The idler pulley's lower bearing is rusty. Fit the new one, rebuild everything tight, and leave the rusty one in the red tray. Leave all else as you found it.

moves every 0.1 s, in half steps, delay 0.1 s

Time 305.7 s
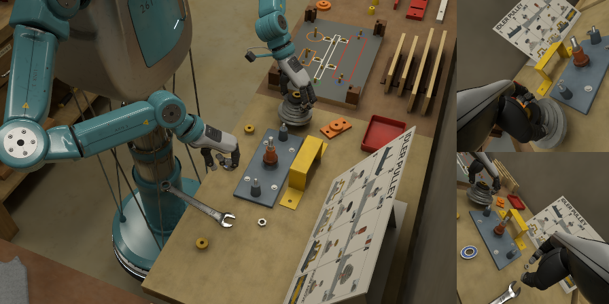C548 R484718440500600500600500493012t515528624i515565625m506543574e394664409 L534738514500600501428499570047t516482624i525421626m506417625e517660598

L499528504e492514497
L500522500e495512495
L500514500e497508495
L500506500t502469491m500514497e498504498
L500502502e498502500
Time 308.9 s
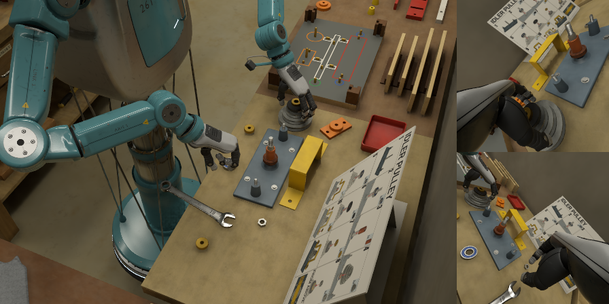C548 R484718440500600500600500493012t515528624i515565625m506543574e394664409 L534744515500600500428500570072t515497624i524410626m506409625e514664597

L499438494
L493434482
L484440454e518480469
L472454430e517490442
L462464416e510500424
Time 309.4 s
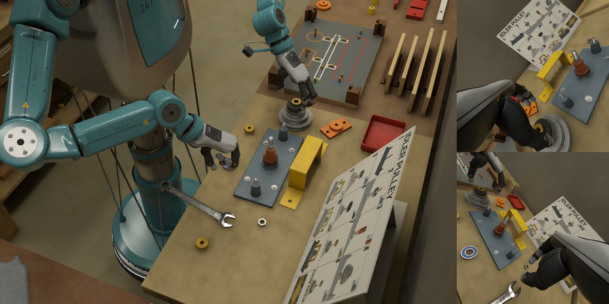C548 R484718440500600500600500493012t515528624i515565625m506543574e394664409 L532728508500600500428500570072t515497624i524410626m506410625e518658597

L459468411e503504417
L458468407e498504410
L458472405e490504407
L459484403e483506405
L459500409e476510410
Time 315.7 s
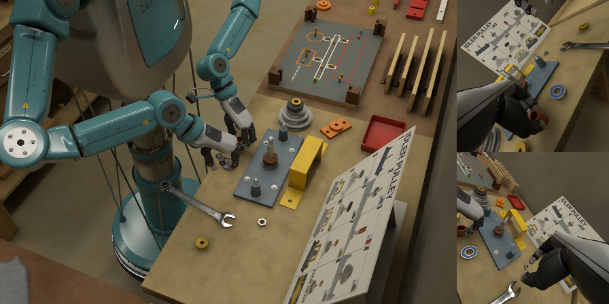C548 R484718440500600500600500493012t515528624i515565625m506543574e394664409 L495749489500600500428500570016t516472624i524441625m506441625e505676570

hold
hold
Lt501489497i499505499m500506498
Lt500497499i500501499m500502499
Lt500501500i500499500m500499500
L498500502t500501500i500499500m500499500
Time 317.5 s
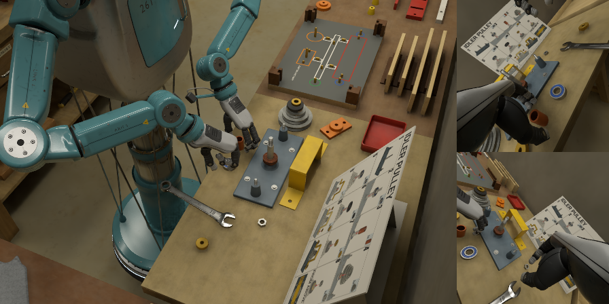C548 R484718440500600500600500493012t515528624i515565625m506543574e394664409 L494749489500600500428500570054t515488625i524419625m506419626e505676570

L502454498
L510434492e525472498
L521422485e530462493
L532414479e532456490
L542414469e529454483
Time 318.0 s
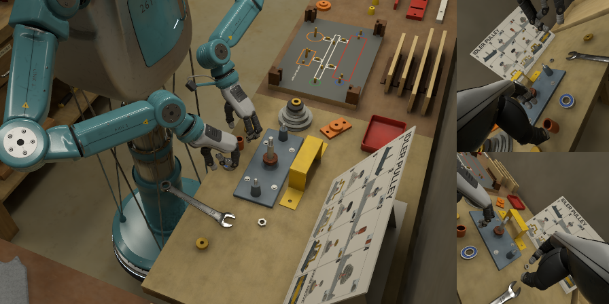C548 R484718440500600500600500493012t515528624i515565625m506543574e394664409 L496736487500600500428500570054t515488625i524419625m506419626e509671570

L556428451e522456469
L562452438500498502500e511462459
L558490439e500480457
L545526451
L525556472
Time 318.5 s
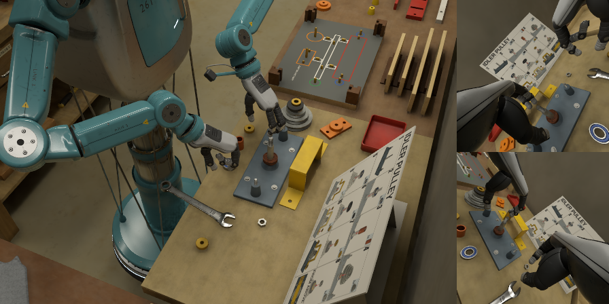C548 R484718440500600500600500493012t515528624i515565625m506543574e394664409 L510721475499600500428499569054t515488625i524419625m506419626e514661562

L510572490
L500578498
L498576500e473530491
L496564499e478522488
L500546498
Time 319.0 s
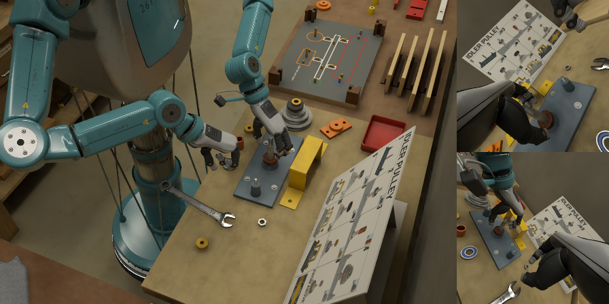C548 R484718440500600500600500493012t515528624i515565625m506543574e394664409 L514739471499600500428499569054t515488625i524419625m506419626e507668557

L498524498
L500508500
hold
hold
hold
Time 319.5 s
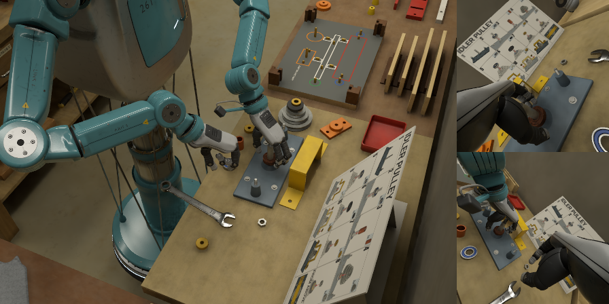C548 R484718440500600500600500493012t515528624i515565625m506543574e394664409 L514745471499600500428500569054t515488625i524419625m506419626e505670556

Lt500495500i500503500m500504500
Lt500493500i500505500m500506500
Li500505500m500506499
Lt500495500i500505500m500506500
Lt500496500i500505500m500506500
Lt500496500i500505500m500500499
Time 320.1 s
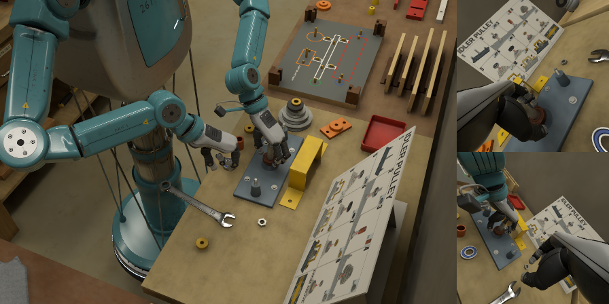C548 R484718440500600500600500493012t515528624i515565625m506543574e394664409 L514745471499600500428500569040t516481625i524425625m506426626e505670556

Lt500496500i500505500m500499499
Lt499496500i499500500
Lt499495500
Lt500496499i499504499m500502500
Lt501490497i499509498m500506499
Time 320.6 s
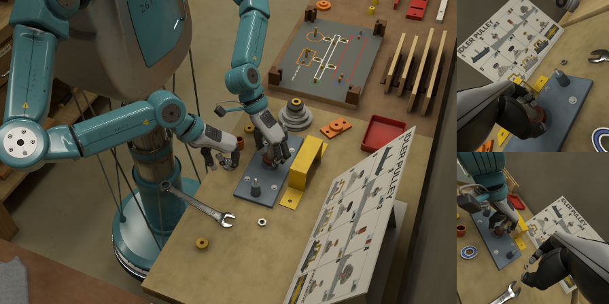C548 R484718440500600500600500493012t515528624i515565625m506543574e394664409 L513745471499600500428500569036t515476625i524426626m506425625e505670556

Lt501488496i499510498m500507498
Lt501488497
hold
hold
L500480500t501487497i499509498m500506498
L500460500t502485496i499510498m500507498
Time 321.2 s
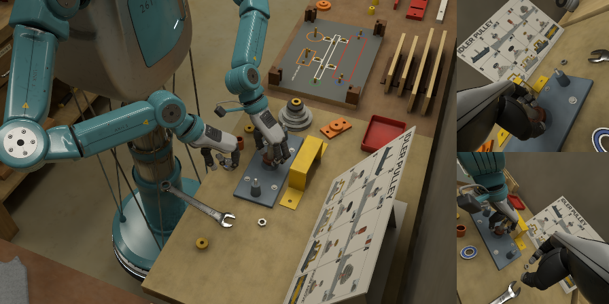C548 R484718440500600500600500493012t515528624i515565625m506543574e394664409 L514745470499600500428500569033t515475624i524428625m506426625e505670556

L502442500t502487497
L504432499t501488498i499508499m500506499
L504428499e528466505
L504426503e527462507
L508430512500500498500t501485496i499508498
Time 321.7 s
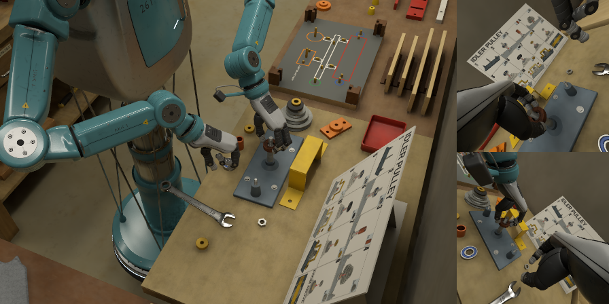C548 R484718440500600500600500493012t515528624i515565625m506543574e394664409 L514730470499600500428500569033t515476624i524429625m507427625e510664558

L516438525500498498500t501486496
L536464549498494498500t502484496i499509498m499506498
L554490571495490495500t502482496i499510498m499508498
L564506583495488493500t502482495e521496585
L564510587495488493500t502482495e515494584
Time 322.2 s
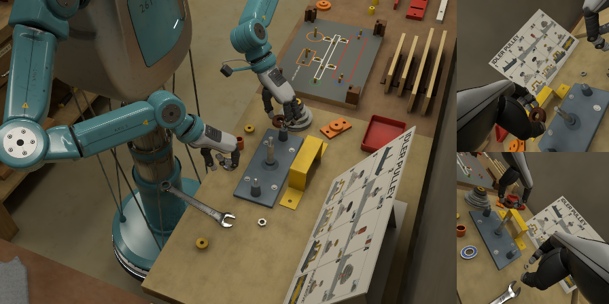C548 R484718440500600500600500493012t515528624i515565625m506543574e394664409 L521718480502600498425503566032t515475624i524429625m506427625e517659569

L566512587495488493500m500508497e509494587
L566516587495488493500e503496586
L564518587495490493500e498496581
L560516582495490493500e493494574
L549512568497490493500e492494557
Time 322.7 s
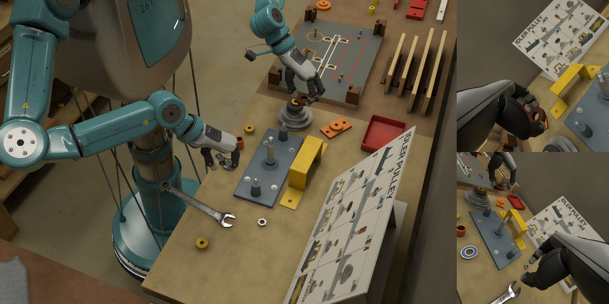C548 R484718440500600500600500493012t515528624i515565625m506543574e394664409 L539721503509599494419511557031t515475624i525430625m505427625e519658592

L534510549497492493500e493496539
L518504526e496498522
L506500509
hold
hold
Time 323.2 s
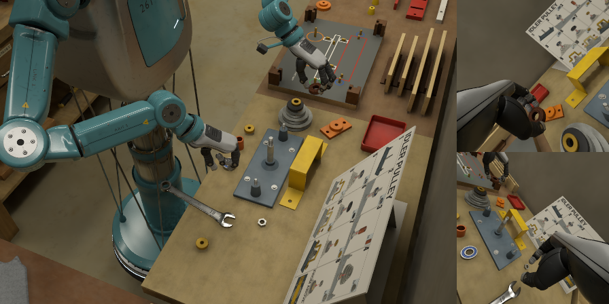C548 R484718440500600500600500493012t515528624i515565625m506543574e394664409 L547723514514599492416516552031t515475624i525430625m505427625e517657601

hold
R500498500
Re503506496 Le504506501
Re503510494 Le506510503
Re503514492 L500498500e505512505
Re503514492 Le507512505
R500498500e503518492 Le507516505
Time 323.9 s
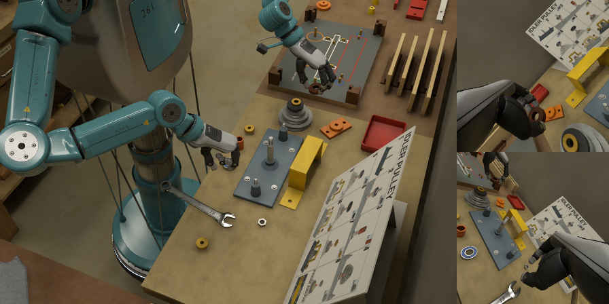C548 R484718440500600500600500493012t515528624i515565625m506543574e394665408 L547723514514599492416516553031t515475624i525430625m505427625e518659602

Re504520491 Le509518506
Re506522489 Le509520506
Re506524489 Le511522506
Re508524489 Le511522506
Re508526489 Le511522504
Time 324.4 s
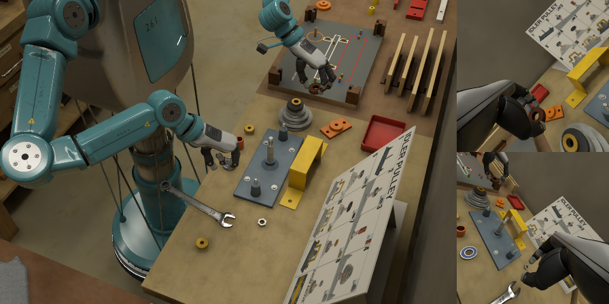C548 R484718440500600500600500493012t515528624i515565625m506543574e396671406 L547723514514599492416516553031t515475624i525430625m505427625e520664603

Re508526489 Le511524504
Re510526490 Le511524504
Re510526490 Le511524504
Re510526490 Le512524502
Re512526490 Le512524502
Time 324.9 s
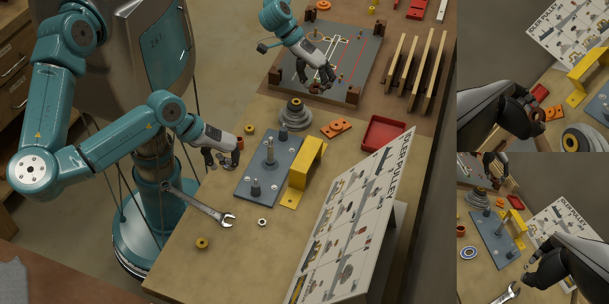C548 R484718440500600500600500493012t515528624i515565625m506543574e398678403 L547723514514599492416516553031t515475624i525430625m505427625e523670604

Re512526490 Le512524500
Re514526490 Le512524500
Re514528490 Le512524500
Re514526490 Le512522500
R500502500e512522492 L500502500e510518500
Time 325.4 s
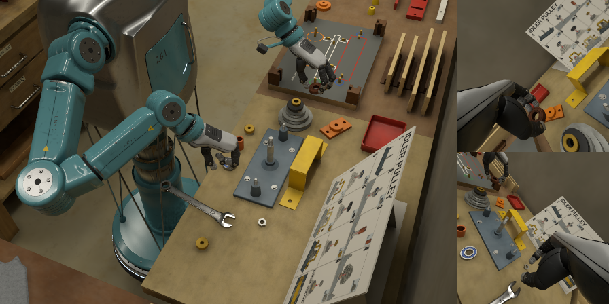C548 R484718440500600500600500493012t515528624i515565625m506543574e401685400 L547723514514599492416516553031t515475624i525430625m505427625e526677605

Re509516496 Le506512499
Re507512497 Li497510498m501509498e504510499
R502502498
hold
hold
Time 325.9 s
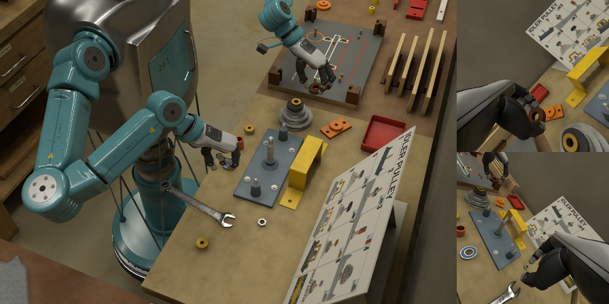C548 R485718439500600500600500493012t515528624i515565625m506543574e403689399 L547723514514599492416516552031t515475624i524430625m506427625e528680605

L500502500
hold
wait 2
L518504493
L537508484
L560514472
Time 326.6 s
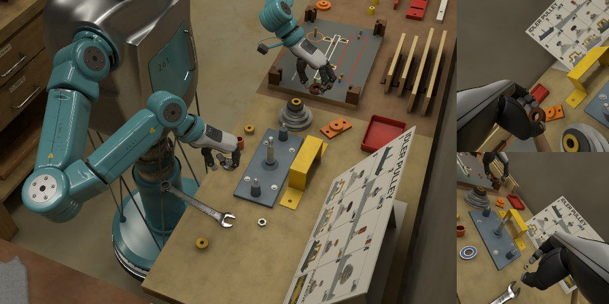C548 R484718440500600500600500493012t515528624i515565625m506543574e403689399 L548724514514599492416516552031t515475624i524430626m506427625e528680604

R500500500 L576520463
L587526459
L593528460500500500500
L601526459e512504443
L603524458e512500433
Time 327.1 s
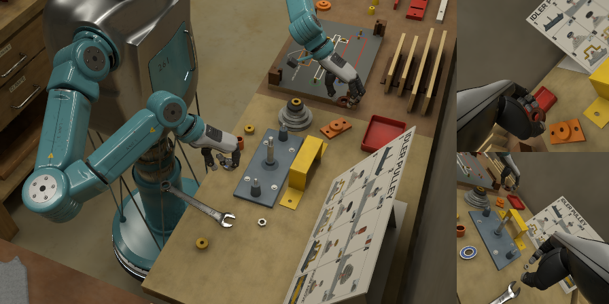C548 R484718440500600500600500493012t515528624i515565625m506543574e403689399 L568729505513599493416515553031t515475624i524430625m506427625e530682594

L601524457e505504428
L593522458498500500500e500502419
L573518466
L553512475
L529506487
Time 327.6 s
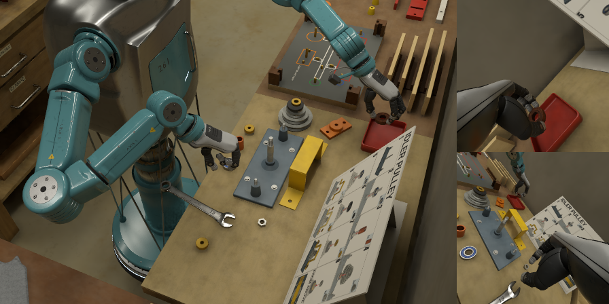C548 R484718439500600500600500493012t515528624i515565625m506543574e403689399 L592736494512599492416514553031t515475624i524430625m506427625e532683575

L511500496t501483495
hold
hold
hold
L498522498500498498500
L496542497
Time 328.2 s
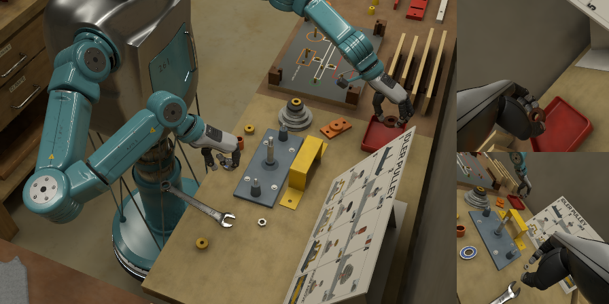C548 R485718440500600500600500493012t515528624i515565625m506543574e403689399 L596736492512599492416515553031t515475624i524430625m506427625e531683571

L497558495
L501558496
L502548498
L502530500
L500514500
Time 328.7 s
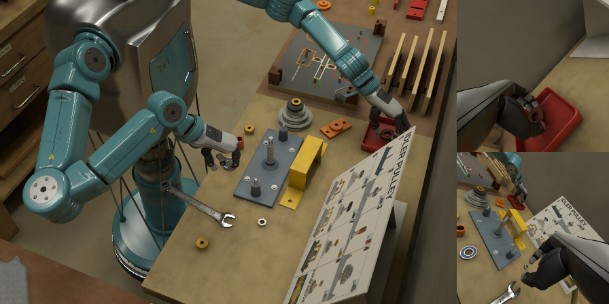C548 R485718439500600500600500493012t515528624i515565625m506543574e403689399 L596749492513599492416515552031t515475624i524430625m506427625e529689567

hold
hold
hold
hold
L500500500500500500500
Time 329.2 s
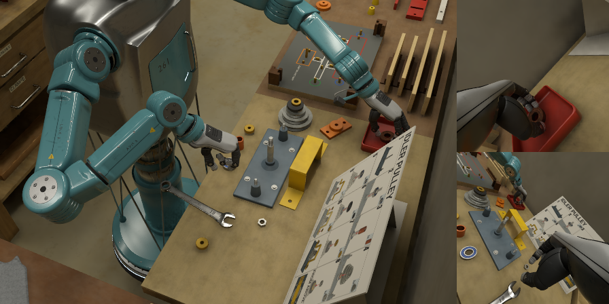C548 R484718440500600500600500493012t515528624i515565625m506543574e403689399 L596750492514599492416516552031t515475624i524430625m506427625e528690566

hold
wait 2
Lt500490498i499506499m500505498
Lt500498500i500501500m500501500
Lt500501500i500499500m500499500
Lt500501500i500498500m500498500
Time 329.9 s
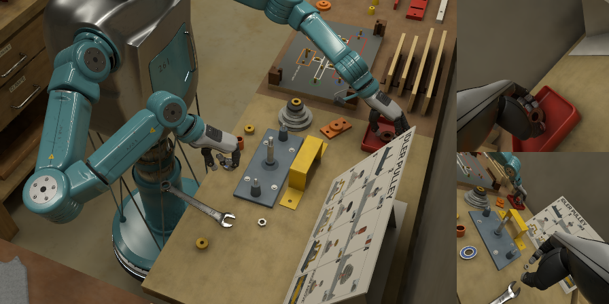C548 R484718439500600500600500493012t515528624i515565625m506543574e403689399 L596750491514599492416516552032t515476624i524430626m506427625e528690566

Lt500501500i500498500m500498500
Lt500502500i500497500m500497500
Lt500503500i500496500m500495500
Lm500495500
Lm500496500
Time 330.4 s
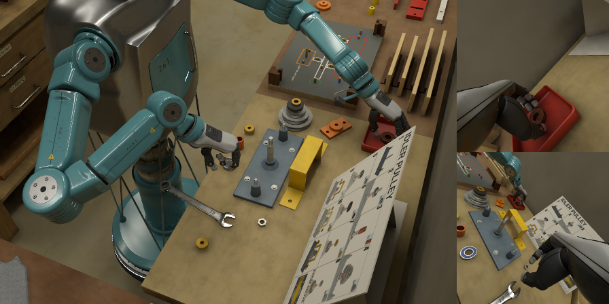C548 R484718440500600500600500493012t515528624i515565625m506543574e403689399 L596750492514599492416516552039t515479624i524426626m506424625e528690566

hold
hold
hold
L498480500502500502500
L494458499
L482446507502502502500t500502500m500501501
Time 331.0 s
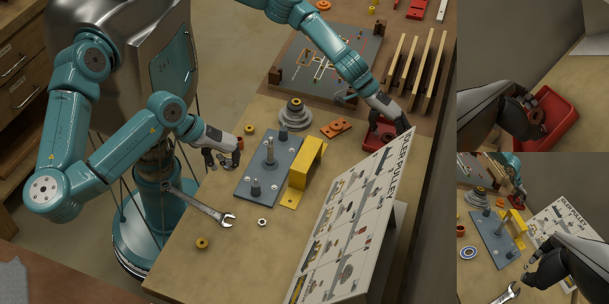C548 R485718440500600500600500493012t515528624i515565625m506543574e403689399 L596749492514599492416516552043t515480624i524424626m506420625e529690567

L464446518502506502500m500503501
L440454530503508505500m500504500
L420464536505510507500e508480577
L410472539504512509500e505478574
L407474540506512509500
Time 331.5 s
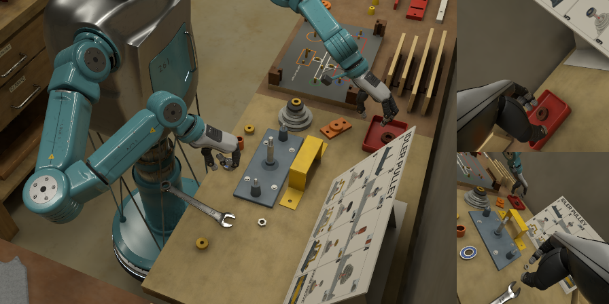C548 R485718440500600500600500493012t515528624i515565625m506543574e403689399 L584736497511599494418512556043t515482624i524424626m506424625e532684581

L407472542506512509500t500501500
L409470542506512509500
L411470541506512509500
L416472538507510507500
L429478534505510507500
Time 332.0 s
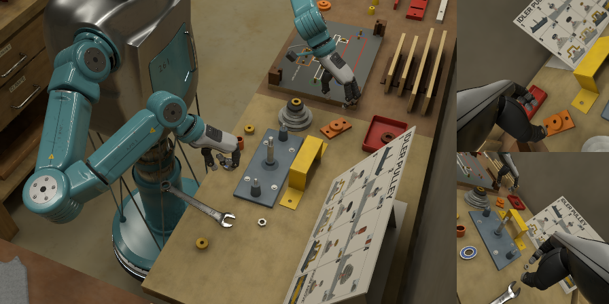C548 R484718440500600500600500493012t515528624i515565625m506543574e403689399 L560729508504600498424504565043t515482624i524424626m506424625e530680598

L446482529503508507500
L469490517503504505500e497486516
hold
L498500500
hold
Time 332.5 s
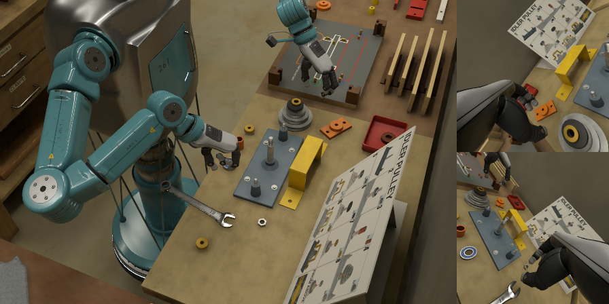C548 R484718440500600500600500493012t515528624i515565625m506543574e403689399 L548725514500600500428500569043t515482624i524424626m506424625e529677604

hold
R500502500 L500502500
Re498496502 Le498496500
Re495492503 Le496492499
Re493488505 Le494490499
Re493484505 L500502500e494488499
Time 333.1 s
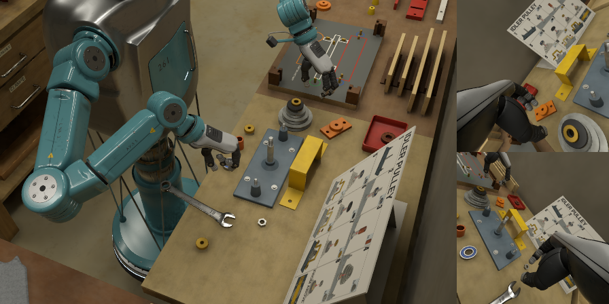C548 R485718439500600500600500493012t515528624i515565625m506543574e403688399 L548725514500600501428499569043t515482624i524424626m506424625e529676604

Re491482506 Le492484499
R500502500e488480508 Le490482498
Re488476510 Le490480498
Re488474510 Le490478498
Re488474510 Le490476498
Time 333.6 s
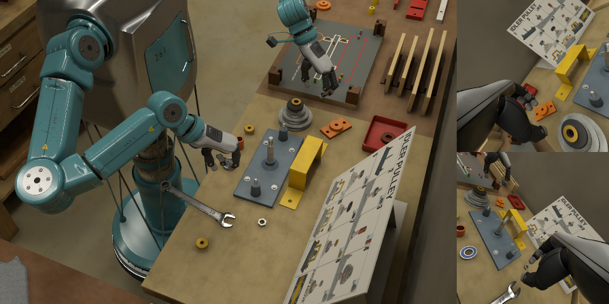C548 R484718440500600500600500493012t515528624i515565625m506543574e400683401 L548725514500600501428499569043t515482624i524424626m506424625e527672604

Re490474510 Le490478498
Re490476510 Le491478496
Re490476510 Le491478496
Re492476511 Le489478496
Re492474511 Le489478496
